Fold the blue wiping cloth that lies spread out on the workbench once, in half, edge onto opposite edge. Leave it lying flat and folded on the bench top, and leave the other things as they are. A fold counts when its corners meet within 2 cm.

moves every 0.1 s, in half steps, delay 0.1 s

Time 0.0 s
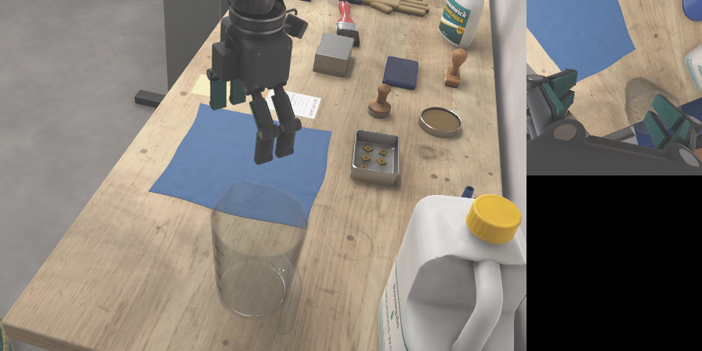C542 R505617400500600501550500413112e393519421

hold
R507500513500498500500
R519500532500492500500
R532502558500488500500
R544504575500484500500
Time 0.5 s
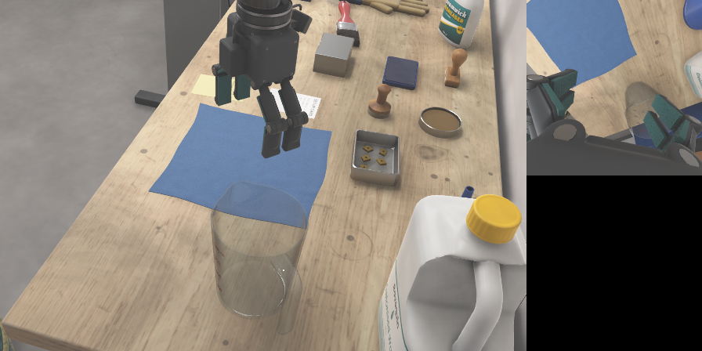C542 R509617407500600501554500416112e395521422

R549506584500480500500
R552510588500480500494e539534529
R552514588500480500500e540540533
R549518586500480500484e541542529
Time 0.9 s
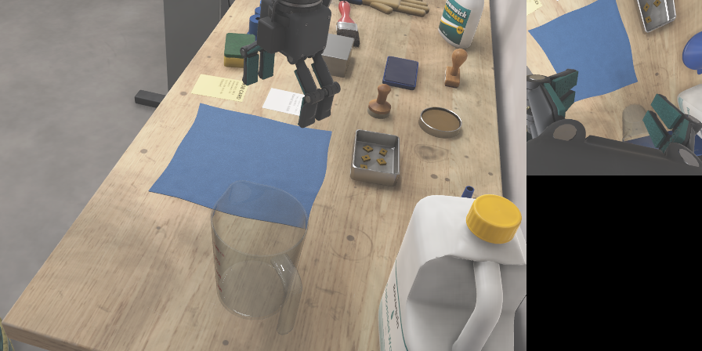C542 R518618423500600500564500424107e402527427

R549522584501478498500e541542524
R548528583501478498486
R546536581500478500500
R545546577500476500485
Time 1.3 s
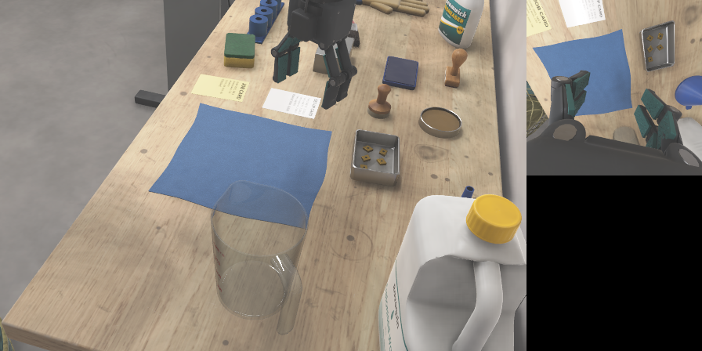C542 R530625444499600499578500437083e414540434

R543558569501474498500
R536570559501474498500
R527572547502478499500
R517570533502486499500e527540516
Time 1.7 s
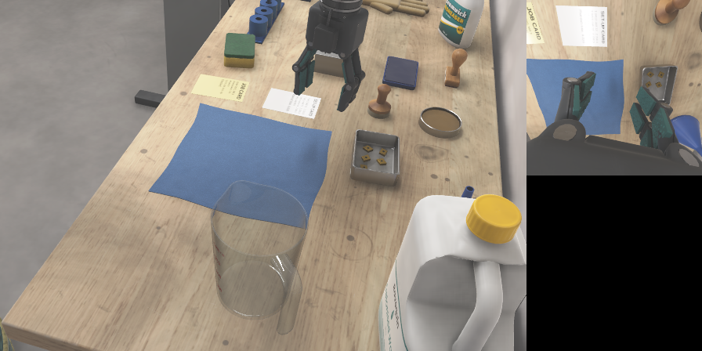C542 R538639457499600500588500452070e424552438

R508556516501492498500
R502540508499496498500
R501520504
hold
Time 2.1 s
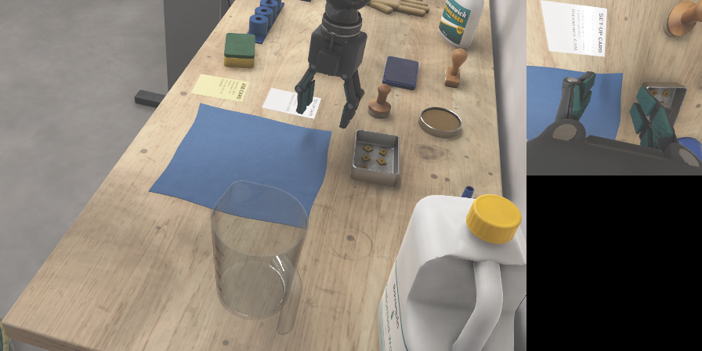C542 R540649460500600499590500456070e426557440

hold
hold
hold
R500504500500500500460
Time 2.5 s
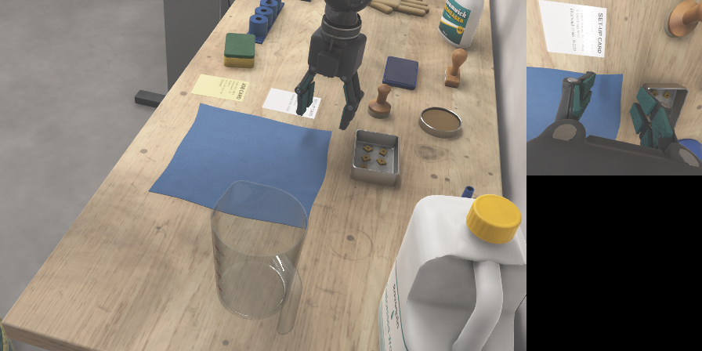C542 R540649460500600500590500456070e426556440

R501522502500498500460
R499540504500496500460
R499548504500498500468
R501542502500498500500
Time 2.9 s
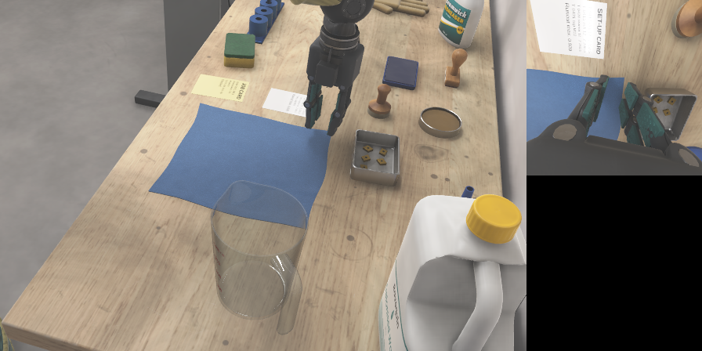C542 R540656460500600500590500457022e428559441

R500538500
R498534501
R498524501
hold
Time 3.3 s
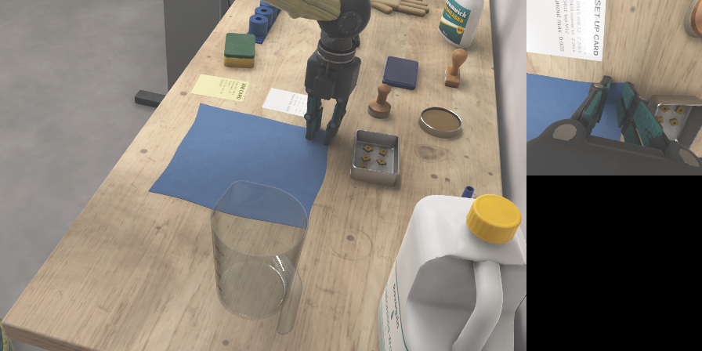C542 R540660461501600500591499458022e429561441

hold
R496516501501500502496
R494508502500500500490
R490506503500500500490
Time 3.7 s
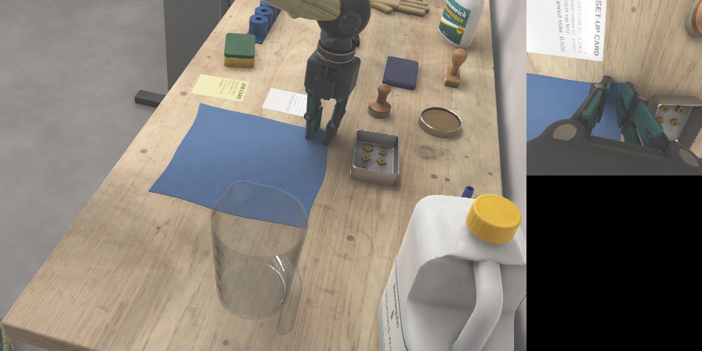C542 R540660461500600500591500458017e429561441

R491504504500500500496
R493504504
R495504503
hold
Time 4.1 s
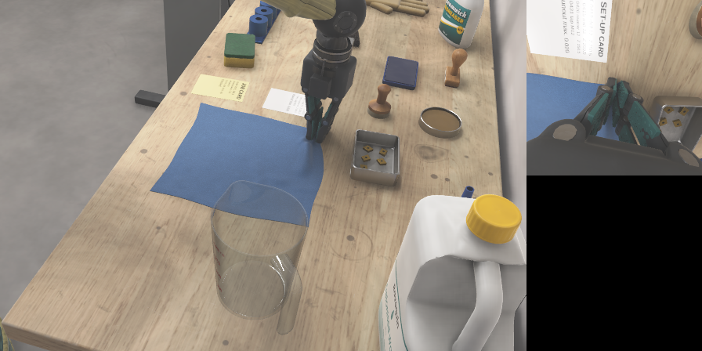C542 R538660461501600500591499458006e428559441

hold
R498504501501502502495
hold
R498504501500500500500
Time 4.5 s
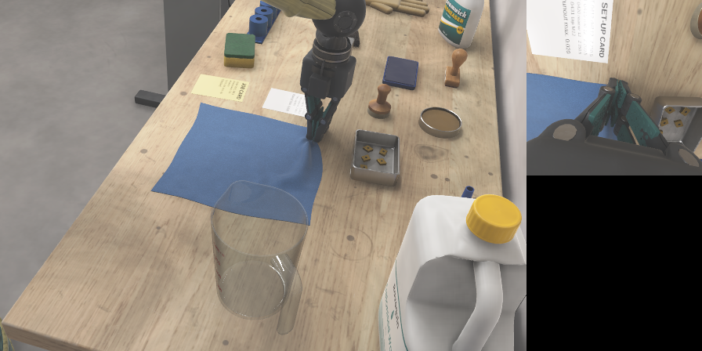C542 R538660461500600500590500457002e428559441

hold
R496496501500498500500
R494482502500496500500e491492504
R485460504500494500500
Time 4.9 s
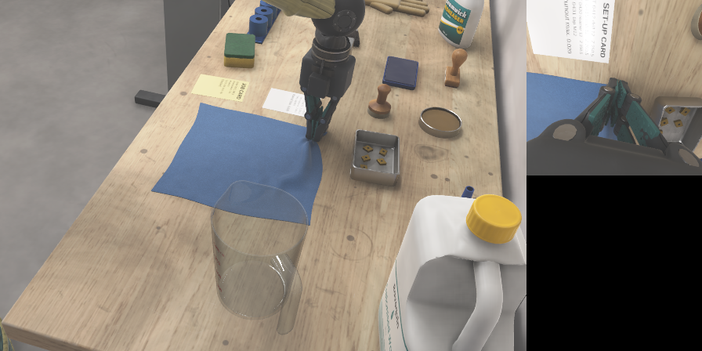C542 R538659462500600500591500459002e427558442

R470438510500490500500
R458434513500486500500
R446442516501486502500
R439454518499486502500
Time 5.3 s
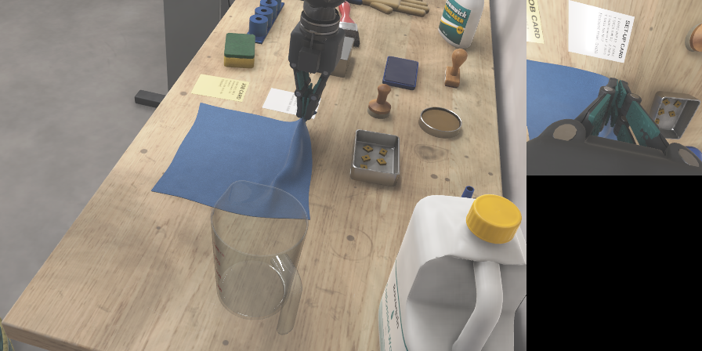C542 R529646464501600500595500467002e418547441

R433464519498488501500
R433474519500488500500e445454512
R439486520501490502500
R458496513501494502500
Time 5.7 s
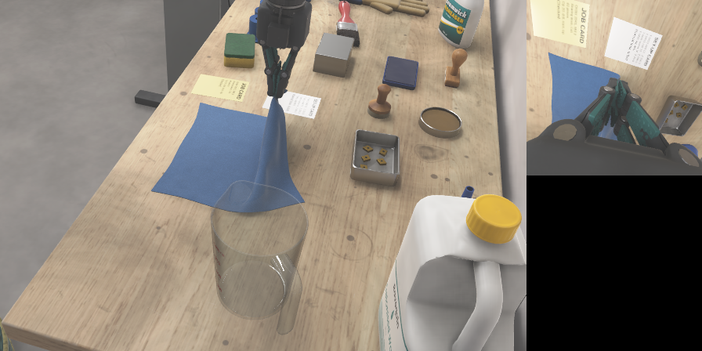C542 R516641468501600500597499475002e408539443

R481500505
hold
hold
hold
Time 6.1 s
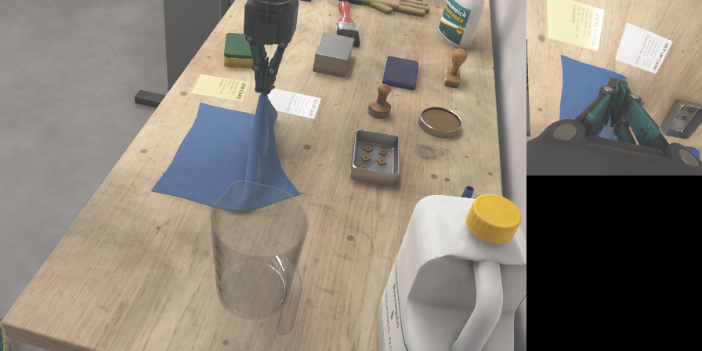C542 R512640469500600500597500477002e404536443

R475502508500496500500
R449504517500492500500
R432510524498490501500
R424520526498490501500
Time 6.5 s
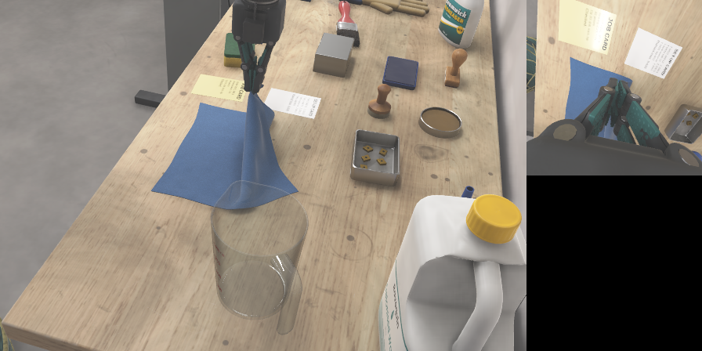C542 R503642472500600500598500481002e398532445

R427538523500488500500
R435546521501488502500e472490513
R448550515501488502500e487498514
R462552514501488502500e498502509
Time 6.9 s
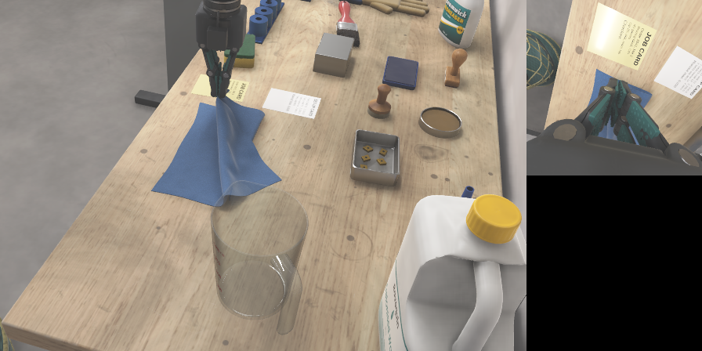C542 R489651477500600500600500490002e392529448

R477542506500490500500
R488530503500494500500
R494516502
hold
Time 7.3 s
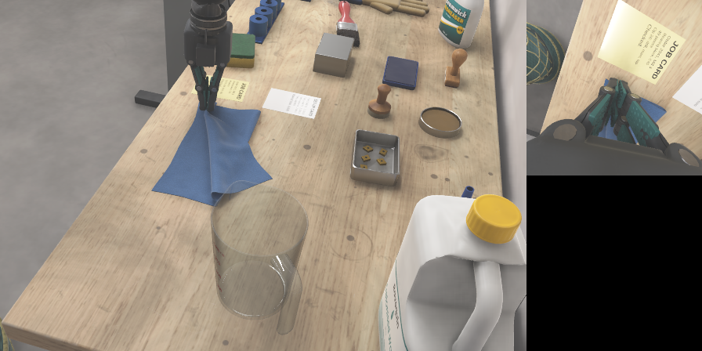C542 R486659478500600500600500495002e393530449

hold
hold
R494498502500500500512
R490496501500500500518
R482496501
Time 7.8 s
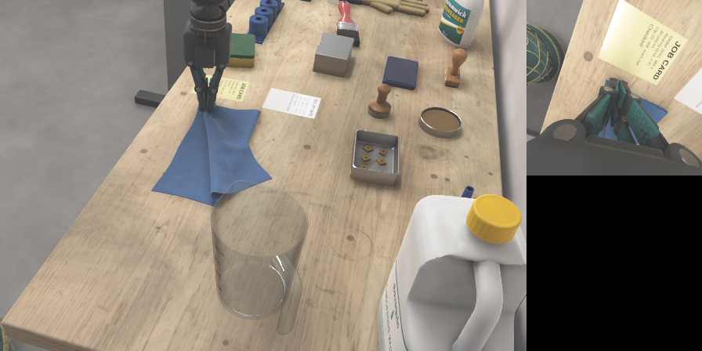C542 R485658478500600500600500495006e392530449

R478498502
R476502502
R478504502
R485508500
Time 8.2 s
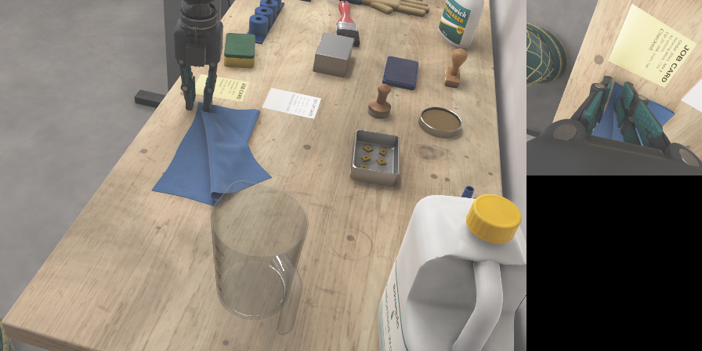C542 R481658478500600500600500495020e389528449

R494508502
R499506502
R498500501
R498488501
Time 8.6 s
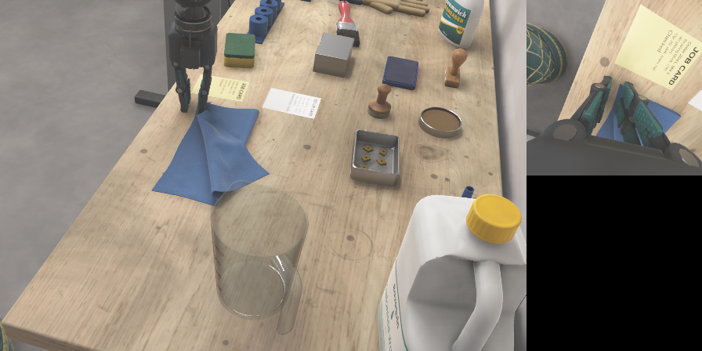C542 R479660478500600500600500495020e389528449

R501472498500500500516
R509454487500502500500
R520444472500504500528e491484480
R535450452500504500500e503488472
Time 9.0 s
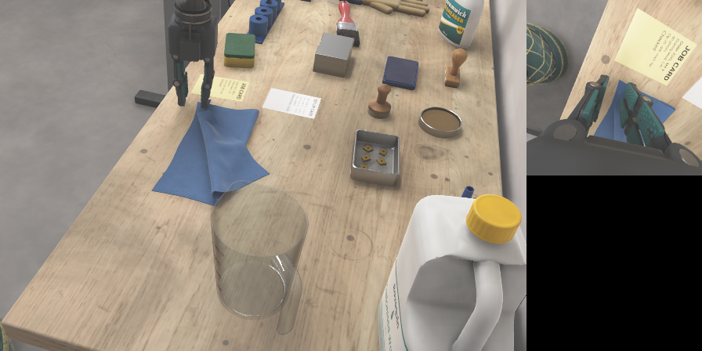C542 R480652476500600500600500494040e386525446

R547466434500504500513e519494462
R553476426500504500500e531500459
R553482426500504500510e533502460
R553490426500504500500e538506461
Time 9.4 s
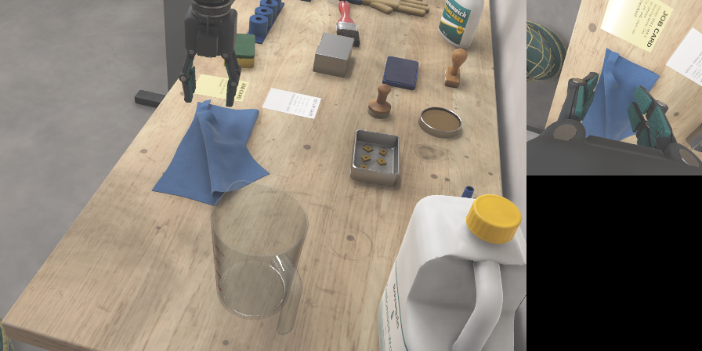C542 R489645464500600500600500491061e390524439

R555494424500504500500
R554498422
R555500424500504500500
R553502426e539516467
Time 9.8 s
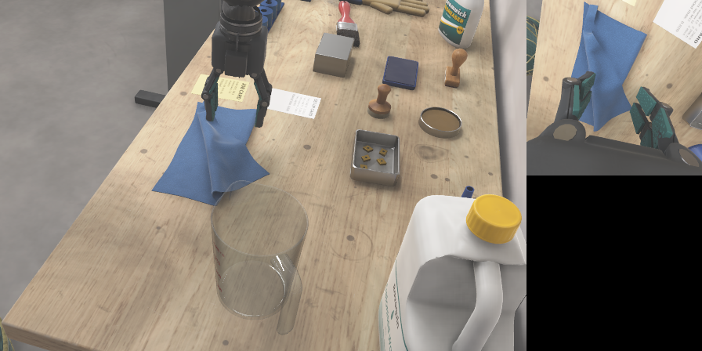C542 R503644445499600500599501488070e401527427

R552506429498504499500e538518472
R543506441e532516473
R530506457499502498500e522512480
R513502478
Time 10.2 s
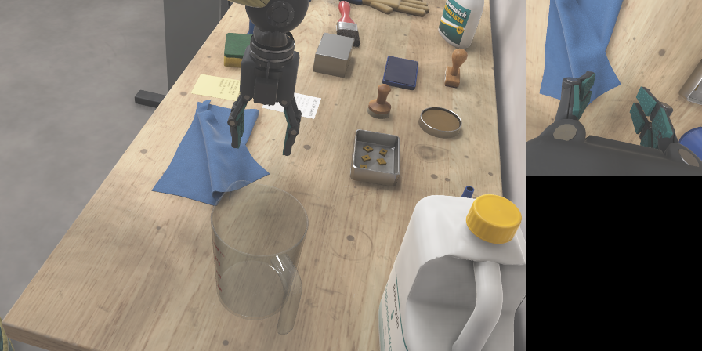C542 R512645432500600500599500486070e407529422

hold
hold
hold
R499516502500498500474
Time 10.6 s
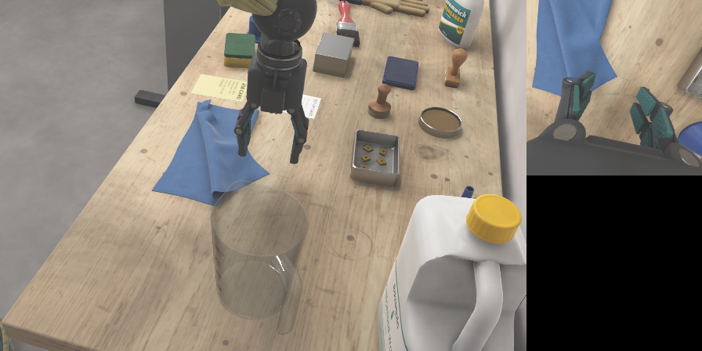C542 R514645429500600500599500486070e409530421

R497530505500496500464
R497542505500496500500
R499544504500496500500
R499540502
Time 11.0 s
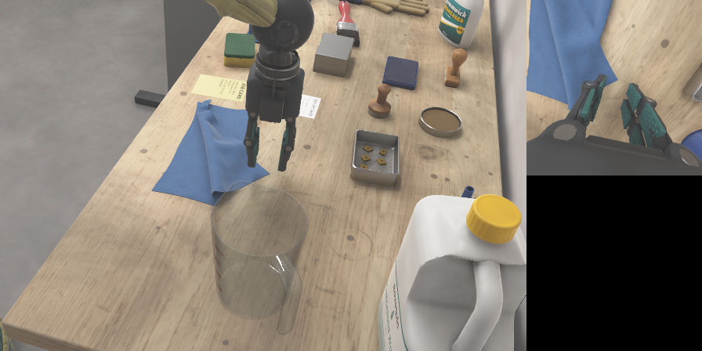C542 R514651430500600500599500488034e411532421

R500534500
R500526500
R498520501
R494512502
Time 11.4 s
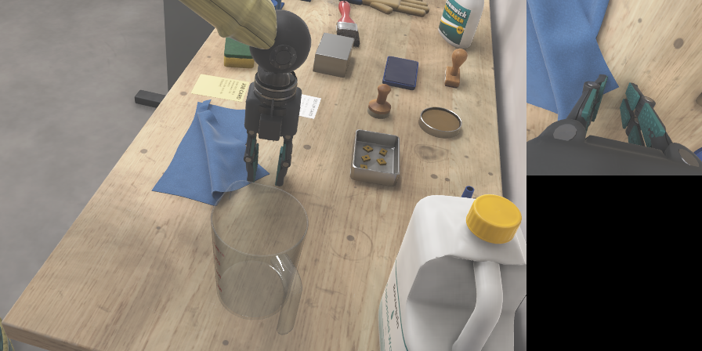C542 R514660430500600500599500489034e414535421

R490504501500500500491
R490504501
R490504501500500500484
R490504503
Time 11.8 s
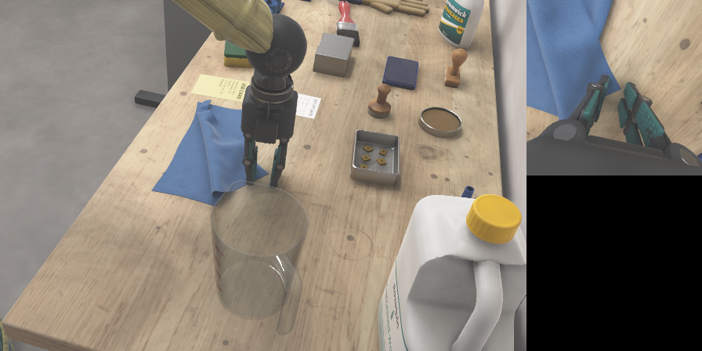C542 R512660430500600500599500489022e413534421

R490504503500500500492
R490504503
R494502502
R496502501
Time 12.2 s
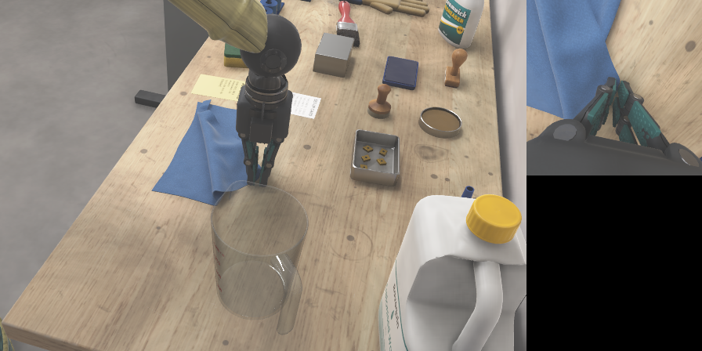C542 R511660430500600500599500489008e413534421

hold
R498502501498500501495
hold
hold
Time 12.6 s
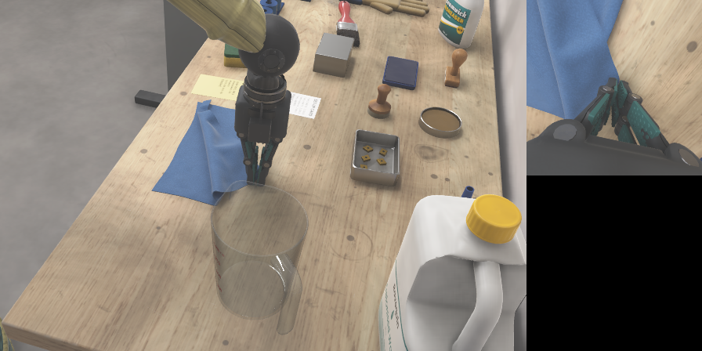C542 R510660430500600500599500489002e412533421

hold
R498498501500498500500
R496486499500494500500
R491468498500488500500e482482492
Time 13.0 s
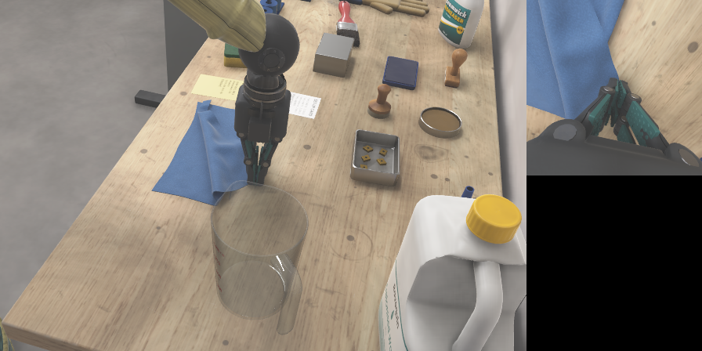C542 R510659430500600500600500491002e412533421

R478446493500480500500e466466482
R462432489500472500500e452454467
R448436484500470500500e444452461
R439450481500470500500e442454459
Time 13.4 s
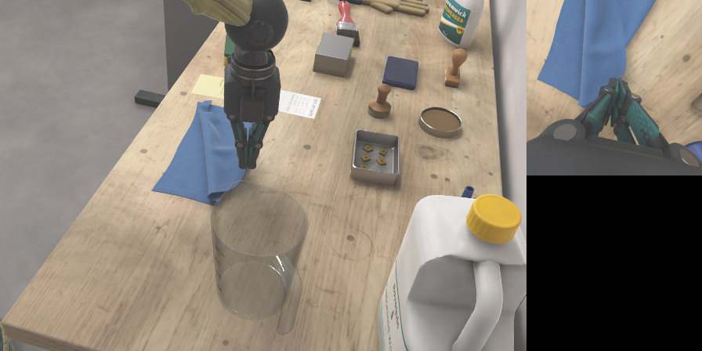C542 R502647428501600500600499510002e402524414

R439470481501474502500e449462464
R446484483501480502500e461472469
R466494490499488502500
hold
